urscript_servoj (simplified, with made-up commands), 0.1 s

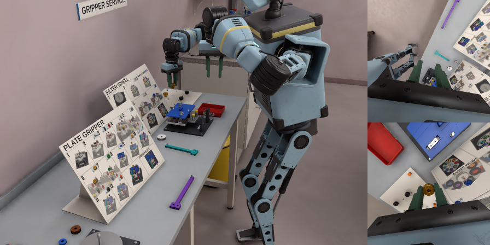R joints 93 51 -85 104 83 -89 -72, 461 -265 162, 0 0 -100, 82 58 0, 27. L joints 111 56 -65 119 -69 115 -35, 350 270 392, 0 1 -100, 97 -24 -1, 32. Torso joints 495. Base. Camera 616 1539 828, -10 -89 -44, -99 12 -1
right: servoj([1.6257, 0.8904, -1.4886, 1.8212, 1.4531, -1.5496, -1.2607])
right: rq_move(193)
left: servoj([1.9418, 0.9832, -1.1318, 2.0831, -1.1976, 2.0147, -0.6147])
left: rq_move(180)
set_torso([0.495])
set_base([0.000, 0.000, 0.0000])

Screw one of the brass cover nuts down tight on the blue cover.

right: servoj([1.6566, 0.8257, -1.5189, 1.8150, 1.4646, -1.5451, -1.5318])
right: rq_move(254)
